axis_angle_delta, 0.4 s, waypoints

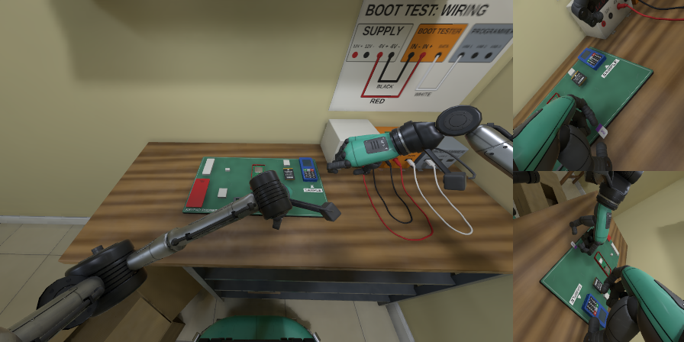R 483 -238 115, 34 2 -94, 2 100 3, 26, tips 17 18 107, 16 75 108, 6 43 74, -9 40 66, -21 39 60. L 405 -65 24, -9 2 -100, -95 31 9, 17, tips 17 -24 106, 17 -67 108, 7 -44 74, -10 -40 66, -21 -39 60. Base. Head 0 36. Camera 162 0 454, 70 0 -72, 0 -100 0

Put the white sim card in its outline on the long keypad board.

right position: 0.0 0.0 0.0; thumb: -0.1 0.0 0.0; index: 0.0 0.0 0.0; middle: 0.0 0.0 0.0; ring: 0.0 0.0 0.0; little: 0.0 0.1 -0.1
left position: 0.2 -0.2 0.1; rotation: -0.05 -0.04 -1.00 17.6; gripper: 0.9; thumb: 0.1 -0.7 -0.1; index: 0.1 0.7 -0.2; middle: 0.0 0.0 -0.1; ring: 0.0 0.0 -0.2; little: 0.0 0.0 -0.2
